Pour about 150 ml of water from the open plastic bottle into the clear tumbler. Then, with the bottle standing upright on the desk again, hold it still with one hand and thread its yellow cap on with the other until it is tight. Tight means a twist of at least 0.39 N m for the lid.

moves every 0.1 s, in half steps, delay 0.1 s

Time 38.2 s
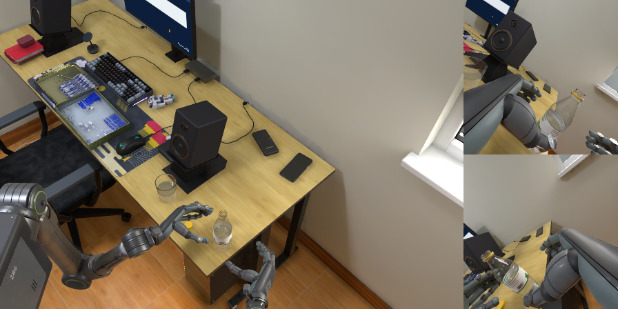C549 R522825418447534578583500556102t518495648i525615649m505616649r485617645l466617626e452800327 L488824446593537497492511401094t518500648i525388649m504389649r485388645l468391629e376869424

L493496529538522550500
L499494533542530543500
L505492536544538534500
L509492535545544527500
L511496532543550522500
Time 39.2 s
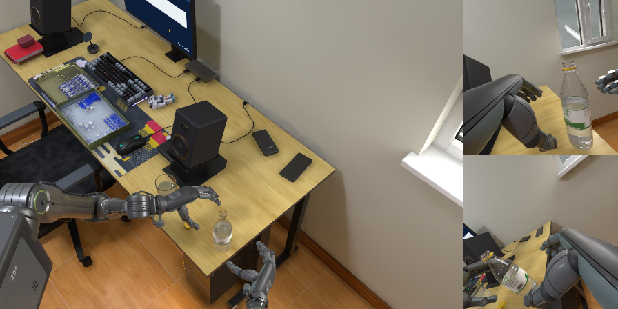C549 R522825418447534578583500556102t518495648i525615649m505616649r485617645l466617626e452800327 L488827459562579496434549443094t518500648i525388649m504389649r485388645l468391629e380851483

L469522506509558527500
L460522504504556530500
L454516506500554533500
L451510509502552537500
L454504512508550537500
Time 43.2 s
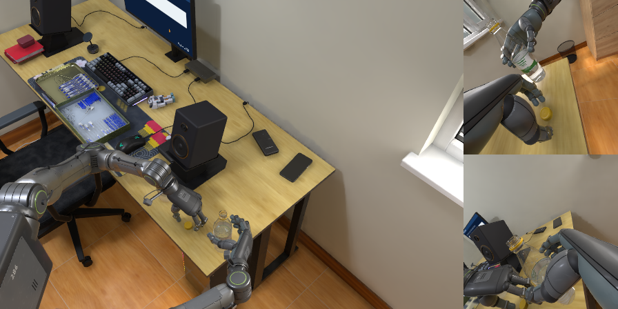C549 R503825444439534571576500565084t518505648i525606649m505607649r485608645l467609629e445798343 L471848463500600500407500538055t518481648i528409649m507408649r488452579l474453571e377820514

Li500499500r500500501
Lt500505501
hold
L498502499
L498506499
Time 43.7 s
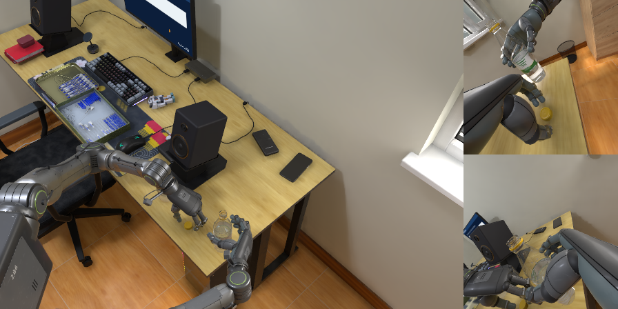C549 R503825444439534572576500565084t518505648i525606649m505607649r485608645l467609629e445798343 L471848463500600500407501538052t518479648i528409649m507409649r488452579l475453571e377820514

L499510498
L499508498
L499508498
L498508499
L498498499
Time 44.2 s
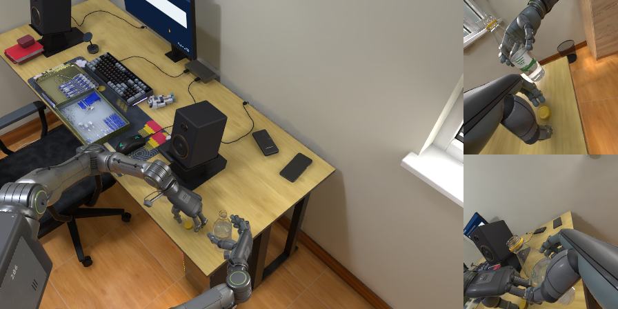C549 R503825444439534572576500565084t518505648i525606649m505607649r485608645l467609629e445798343 L471850463500600500407500538052t518480648i528409649m507409649r488452579l475453571e377822513

hold
hold
hold
hold
Lt500501500
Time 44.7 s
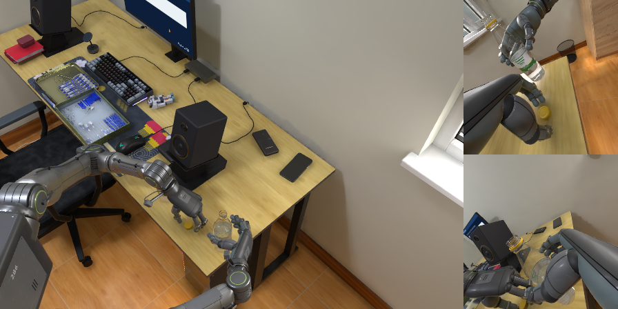C549 R503825444439534572576500565084t518505648i525606649m505607649r485608645l467609629e445798343 L471850463500600500407500538052t518479648i528409649m507409649r488452579l475453571e377822513

Rt500504500i500497500m500498500r500497500l500498501 Lt500497500i500502500m500502500
Rt500506500i500494500m500495500r500495500l500496501 L498496499t500494500i500505500m500505500
Rt500506500m500495500r500495500l500495501
Rt500506500i500494500m500495500r500495500l500497500 L500496500t500495500i500505500m500505500
Rt500505500i500495500m500495500r500495500 Lt500496500i500505500m500505500
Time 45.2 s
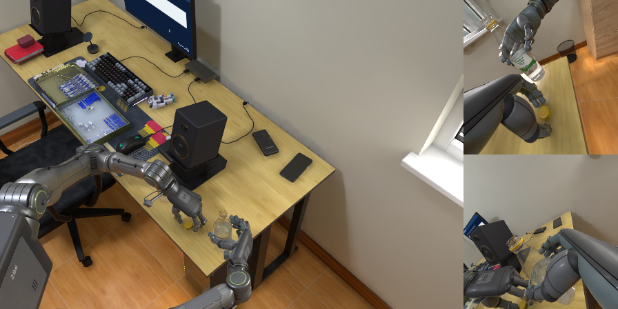C549 R503825444439534572576500565074t518510648i525601649m505603649r485603645l468602631e445798343 L471850463500600500407500538043t518475648i528413649m507413649r488452579l475453571e377822513

Rt500505500i500495500m500495500r500495500l499503498 Lt500496500i500505500m500505500
Rt500504500i500495500m500495500r500495500 Lt500496500i500505500m500505500
Rt500499500i500495500m500495500r500495500l499504498 Lt500495500i500505500m501505500
Ri500495500m500495500r500495500l499504498 Lt500495500i500505500m501505500
Ri500495500m500495500r500495500l499508498 Lt500495500i500505500m500505500
